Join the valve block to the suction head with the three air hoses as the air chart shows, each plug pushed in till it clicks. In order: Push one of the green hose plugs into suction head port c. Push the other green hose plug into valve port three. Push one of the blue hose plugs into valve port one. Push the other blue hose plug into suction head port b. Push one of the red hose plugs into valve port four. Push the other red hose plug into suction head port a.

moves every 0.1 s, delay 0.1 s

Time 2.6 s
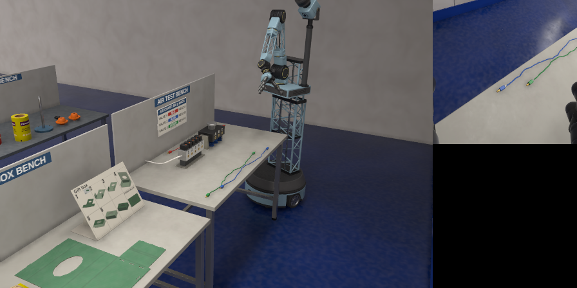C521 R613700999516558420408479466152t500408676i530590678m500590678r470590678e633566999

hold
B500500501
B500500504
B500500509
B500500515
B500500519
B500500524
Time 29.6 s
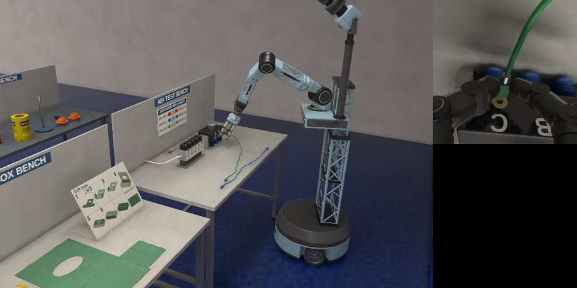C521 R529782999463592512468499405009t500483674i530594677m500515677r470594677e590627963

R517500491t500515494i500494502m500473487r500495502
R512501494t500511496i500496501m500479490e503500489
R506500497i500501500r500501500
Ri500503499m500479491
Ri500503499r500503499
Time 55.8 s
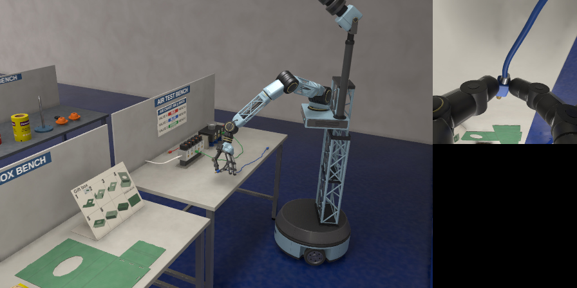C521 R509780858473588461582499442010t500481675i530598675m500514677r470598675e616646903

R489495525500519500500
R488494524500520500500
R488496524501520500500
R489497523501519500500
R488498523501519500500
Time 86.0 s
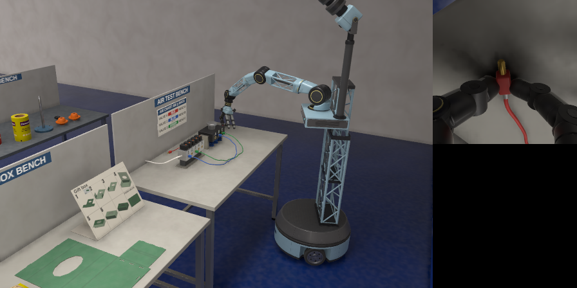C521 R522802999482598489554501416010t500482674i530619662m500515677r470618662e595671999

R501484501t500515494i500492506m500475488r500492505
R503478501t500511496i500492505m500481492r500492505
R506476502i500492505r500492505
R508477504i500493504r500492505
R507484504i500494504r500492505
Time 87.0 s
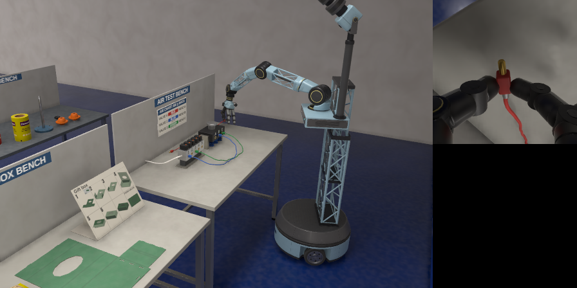C521 R525789999482598489554501416011t500481675i530601675m500515677r470597676e597661999

R501487501500500502500i500499500
R502474501501500504500i500497501
R505458502502500507500t500513495m500478490e515456498
R508451501503500509500t500512496i500496502m500480492e520448499
R510445503503500510500t500513495i500496502m500478490e526444498
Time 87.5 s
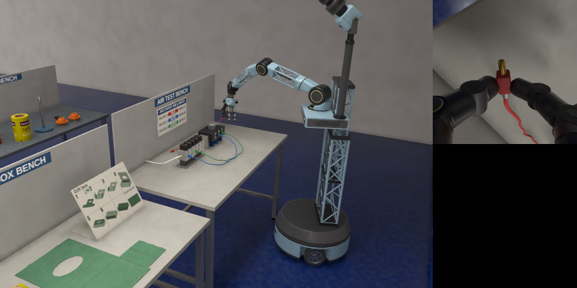C521 R526780999477597491554505416011t500482675i530599674m500515677r470597676e600651999

R513444502503499510500t500517493m500473487e529446497
R515443503503499510500t500520492m500469484e533448498
R517443503503499510500t500516493i500498501m500473487r500499500e536450498
R519444503502500510500t500519492m500469484
R520445503502500508500t500522490i500499500m500465481
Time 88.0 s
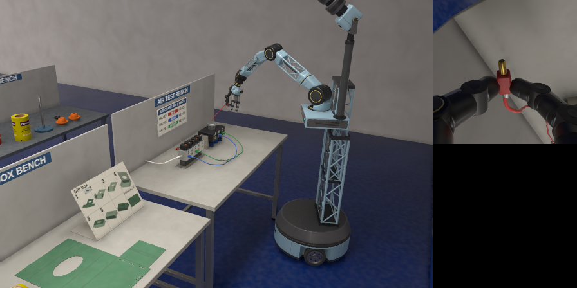C521 R532750999459591497552521417010t500482675i530595676m500515677r470597676e616622999

R523447503501501504500t500519492i500499500m500469484r500498501
R526448503500502501500t500522490m500465481
R530450502499502500500t500524488m500461477e525469485
R533452501499502500500t500527486i500501500m500457473e527470485
R536454502499502499500r500500499e527471484
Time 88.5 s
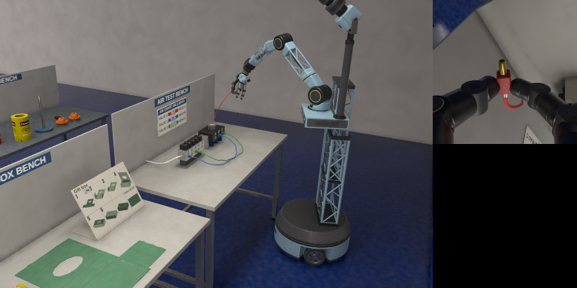C521 R545722999452588501548527417010t500482675i530594677m500515677r470594677e631602999

R538456501499502499500e526473482
R541458501500502499500e527475482
R544460501500502499500
R546463501499502499500
R548467500499502499500
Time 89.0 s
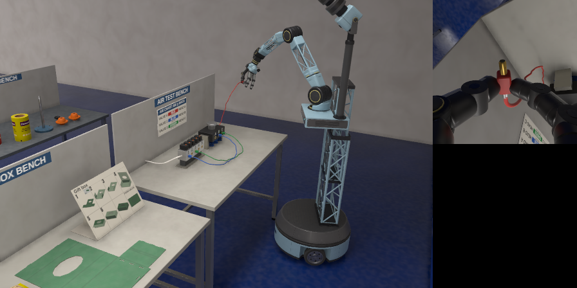C521 R566699999452588503545527415009t500483674i530595677m500515677r470594676e646587999

R551473501499503499500
R554477502499503499500
R555481503498503500500
R556486504498504500500
R558489504498504500500e526489493
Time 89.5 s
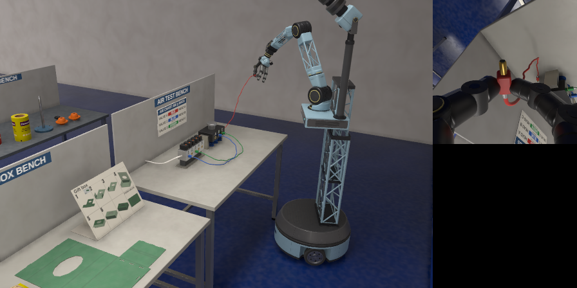C521 R592685999453588505540527412009t500483674i530595677m500515677r470594676e660578999

R558489504499503500500
R558490503498503500500
R558491503498503499500
R558492504499503499500
R558492504499504500500
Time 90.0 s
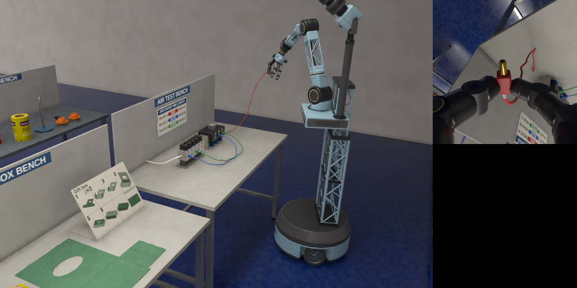C521 R623680999452588506534525409009t500483674i530595677m500515677r470594676e672573999

R558493504498504500500t500524488i500499500m500460476r500500501
R554493504498504500500t500519492i500497501m500467482r500497502
R534496502t500516493m500471485
R512499500m500472486
Ri500500499m500471485r500500499
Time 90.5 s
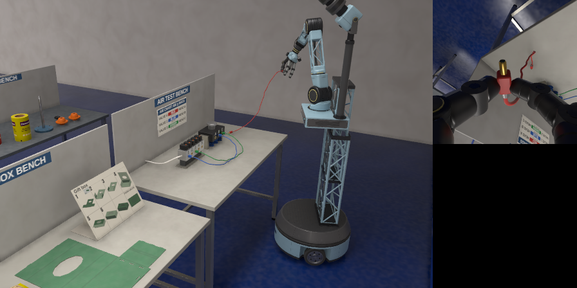C521 R650676999452588507528523407010t500482674i530593677m500515677r470593677e679571999

Rt500512496i500499500m500478490r500500499
Rt500511496i500501500m500480491r500501499
Ri500502500r500502500
Rr500502500
R500500500
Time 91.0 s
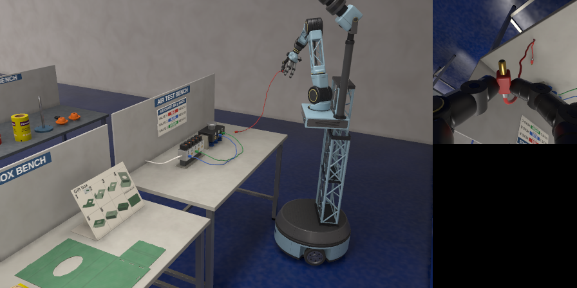C521 R650676999453588507528523407010t500482675i530593677m500515677r470593677e679571999

hold
hold
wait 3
R495506490498504500500
R490514480496507500500
R484522468495509500500
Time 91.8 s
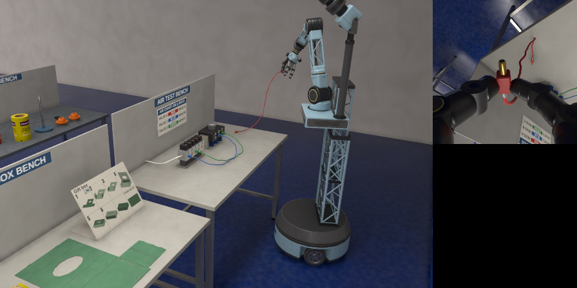C521 R649678999453588507525521405010t500482675i530594677m500515677r470594677e679571999

R481526462494511500500t500513495i500501499m500477490r500501500
R478529458492513500500
R477530457492514500500t500516493m500473486
R477530456492513499500t500519491m500469483
R478530456492513499500t500522490m500465480
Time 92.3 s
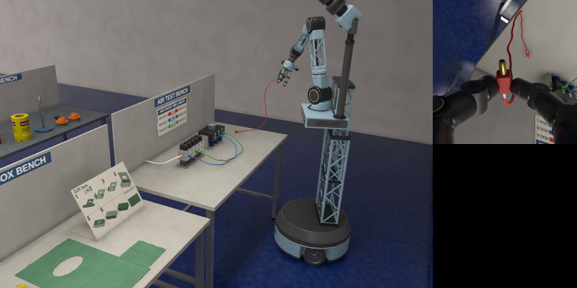C521 R639691999454589507506510401010t500482675i530595676m500515677r470595677e680568999

R477530456492513500500t500525488m500461477r500500499
R476530457492513500500t500527486m500457473
R476529457492513499500
R476529457493513499500
R473530458494513499500
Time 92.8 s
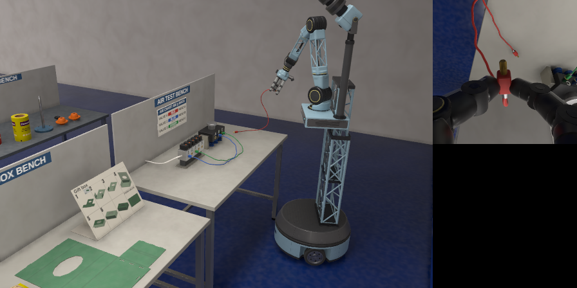C521 R625709999457590505479495402009t500483674i530595676m500515677r470595676e679567999

R470530460494512498500
R468530463494512498500e485504504
R466531464494512498500
R466530465494512498500
R464529465494512499500
